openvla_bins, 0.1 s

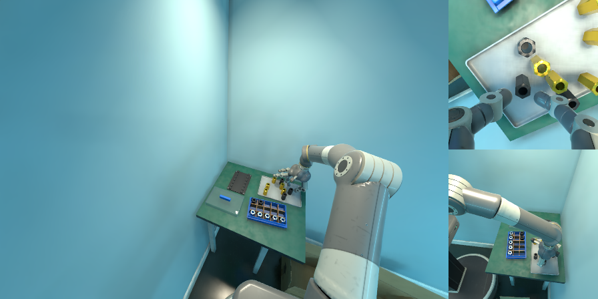R 430 232 936, -3 76 65, -60 -53 60, 29, tips 0 -28 176, 30 122 159, 0 25 178, -30 125 157. Base. Camera 1637, 0 -79 -61

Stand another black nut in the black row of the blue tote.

128 131 130 128 128 128 49 128 128 128 128 128 128 128 128 128 128 128 128 128 128 128
